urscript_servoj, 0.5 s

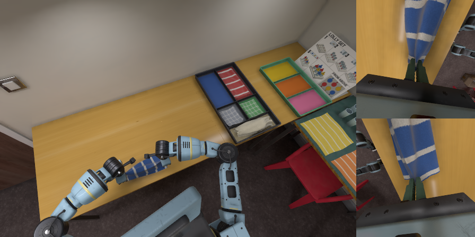R joints 131 31 -96 98 -83 87 -23, 525 -127 870, 0 0 -100, 100 -1 0, 5. L joints 136 27 -103 94 -79 82 -25, 535 112 867, -1 0 -100, -100 1 1, 6. Torso joints 318. Base. Camera 251 -48 1943, 41 -22 -89, -41 -91 4
servoj([2.2901, 0.5370, -1.6830, 1.7120, -1.4503, 1.5203, -0.3953]) # right
rq_move(244) # right
servoj([2.3695, 0.4697, -1.8039, 1.6477, -1.3749, 1.4297, -0.4384]) # left
rq_move(242) # left
set_torso([0.318])
set_base([0.000, 0.000, 0.0000])

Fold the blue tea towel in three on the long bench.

servoj([2.3403, 0.5309, -1.6417, 1.6914, -1.3963, 1.5839, -0.4047]) # right
rq_move(250) # right
servoj([2.4199, 0.4709, -1.7617, 1.6333, -1.3247, 1.4957, -0.4499]) # left
rq_move(247) # left
